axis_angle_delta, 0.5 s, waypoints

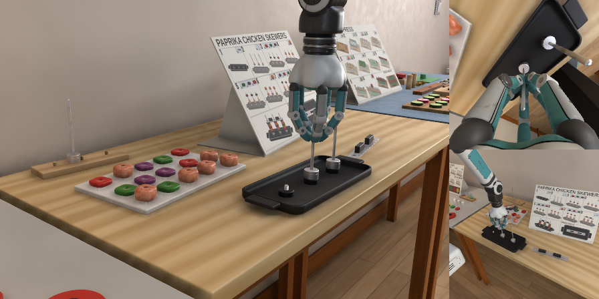R 481 5 105, 0 0 -100, -97 23 0, 6, tips 0 -10 147, 11 -3 148, 6 10 147, -7 10 146, -12 -3 146. Base. Camera 53 787 334, 61 -74 -29, -77 -64 0

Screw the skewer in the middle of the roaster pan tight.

position: 0.0 0.0 0.0; rotation: 0.00 0.00 -1.00 53.6; gripper: 0.0; thumb: 0.0 0.2 0.0; index: -0.7 0.2 0.1; middle: 0.0 -0.2 0.0; ring: 0.2 -0.2 0.0; little: 0.2 0.1 0.1
